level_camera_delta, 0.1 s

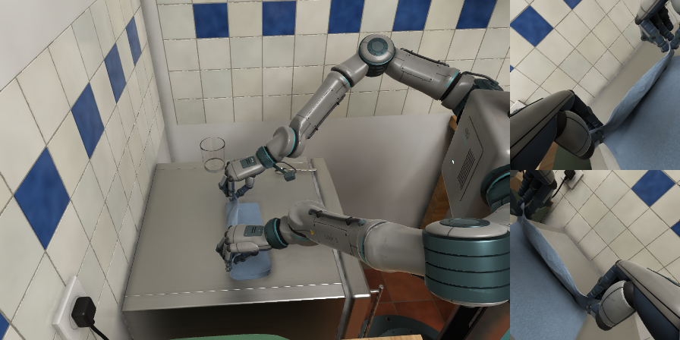R -76 702 762, -34 94 -1, -90 -33 -30, 0, tips 15 37 120, 21 49 119, 5 56 121, -13 48 119, -28 50 106. L -64 697 544, -35 94 -4, 92 34 -20, 1, tips 15 -37 120, 22 -51 120, 4 -56 120, -13 -48 120, -28 -50 106. Camera 1609, -1 62 78, 100 2 0

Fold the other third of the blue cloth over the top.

R523504500498500518500t505528485i497482491m499496498r500501500l500501500 L525507503498501517499t504471484i497520490m500502499r500499500l500500500
